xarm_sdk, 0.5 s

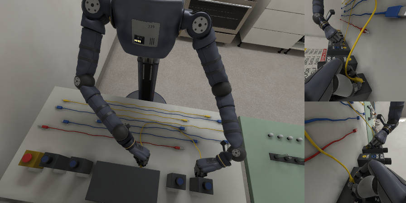R 620 75 41, 64 7 -77, -10 100 0, 0, tips 22 39 123, 17 57 125, 7 45 62, -10 44 56, -22 42 51. L 630 373 45, 64 -6 -77, 9 100 0, 0, tips 18 -38 124, 18 -57 126, 7 -45 63, -10 -43 56, -22 -42 51. Base. Camera 698 85 850, -49 -1 -87, -14 99 7
right.set_servo_cartesian([620.4, 74.6, 41.2, 179.7, 39.8, -174.5])
right.set_gripper_position(0)
right.move_thumb(22.0, 39.1, 123.4)
right.move_index(16.7, 57.3, 125.1)
right.move_middle(6.8, 45.1, 62.5)
right.move_ring(-9.9, 43.5, 55.7)
right.move_little(-21.7, 42.1, 51.1)
left.set_servo_cartesian([629.7, 373.2, 44.9, -180.0, 40.0, 174.7])
left.set_gripper_position(0)
left.move_thumb(17.7, -37.7, 124.0)
left.move_index(18.4, -57.4, 125.9)
left.move_middle(6.6, -45.2, 62.6)
left.move_ring(-9.9, -43.2, 55.9)
left.move_little(-21.8, -41.8, 50.7)
base.move(0.0, 0.0, 0.0)

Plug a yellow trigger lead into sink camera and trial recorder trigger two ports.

right.set_servo_cartesian([628.8, 71.0, 45.0, 179.8, 40.4, -174.2])
right.move_thumb(20.4, 73.9, 104.0)
right.move_index(23.1, 22.3, 104.8)
right.move_middle(6.8, 45.1, 62.4)
right.move_ring(-10.0, 43.6, 55.4)
right.move_little(-21.3, 42.3, 51.3)
left.set_servo_cartesian([641.9, 373.5, 42.7, -180.0, 40.0, 174.4])
left.move_thumb(20.3, -73.2, 104.4)
left.move_index(23.8, -19.9, 103.3)
left.move_middle(6.6, -45.2, 62.8)
left.move_ring(-10.2, -42.7, 55.6)
left.move_little(-21.3, -41.4, 51.0)
